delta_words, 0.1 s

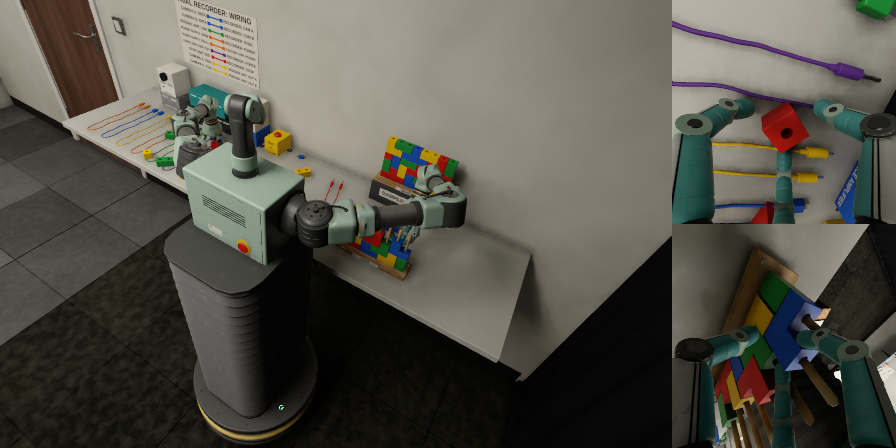R 326 939 937, -29 83 -47, -43 -56 -71, 43, tips 0 -37 147, 22 11 147, -24 12 148. L -488 1049 1598, -5 97 22, -22 -22 95, 68, tips 0 42 146, 36 -21 147, -36 -21 146. Base. Camera 1069, 7 69 72, 100 -10 0

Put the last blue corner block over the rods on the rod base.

R near 1 tipaway 0 close 15t500500500i480501493m523500492 L right 0 close 5t500496500i496502500m503502500 B500500500
